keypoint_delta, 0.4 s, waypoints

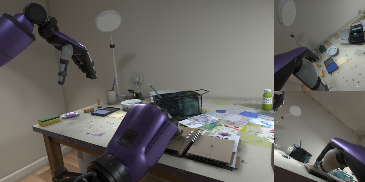R 57 229 511, 50 44 74, 37 -89 27, 0, tips 26 68 219, 29 92 220, 11 78 110, -18 75 98, -39 73 89. L -314 55 882, 0 100 0, -56 0 -83, 168, tips 26 18 216, 37 -182 218, 7 -183 219, -22 -184 213, -49 -181 180. Camera 285, -2 18 98, 99 10 0

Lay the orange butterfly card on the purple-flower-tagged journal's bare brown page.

R498495497496510497504490503t500488498i497520501m500498516r500497511l502496509 L500500500500500501499499501
